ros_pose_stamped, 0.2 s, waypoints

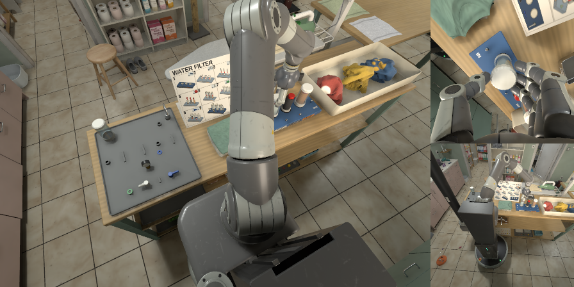R 478 -443 165, 1 0 -100, 81 -59 1, 54, tips 0 -37 176, 30 33 178, 0 41 178, -30 31 178. Base. Head -26 60. Camera 0 127 895, 45 -22 -87, -44 -90 0
pose: {position: {x: 0.4777, y: -0.4429, z: 0.1647}, orientation: {x: 0.892, y: 0.452, z: 0.004, w: 0.002}}
gripper: {position: 0.0538}
thumb: {thumb_x: 0.0000, thumb_y: -0.0365, thumb_z: 0.1758}
index: {index_x: 0.0303, index_y: 0.0327, index_z: 0.1777}
middle: {middle_x: 0.0000, middle_y: 0.0406, middle_z: 0.1783}
ring: {ring_x: -0.0303, ring_y: 0.0314, ring_z: 0.1780}
base: {forward: 0.0000, left: 0.0000, turn_left: 0.000}
head: {pan: -0.454, tilt: 1.046}

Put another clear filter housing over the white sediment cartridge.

pose: {position: {x: 0.4792, y: -0.4417, z: 0.1632}, orientation: {x: 1.000, y: 0.007, z: 0.003, w: 0.001}}
gripper: {position: 0.0382}
thumb: {thumb_x: 0.0000, thumb_y: -0.0321, thumb_z: 0.1751}
index: {index_x: 0.0303, index_y: 0.0337, index_z: 0.1777}
middle: {middle_x: 0.0000, middle_y: 0.0334, middle_z: 0.1773}
ring: {ring_x: -0.0303, ring_y: 0.0316, ring_z: 0.1782}
base: {forward: 0.0001, left: 0.0000, turn_left: -0.001}
head: {pan: -0.449, tilt: 1.045}
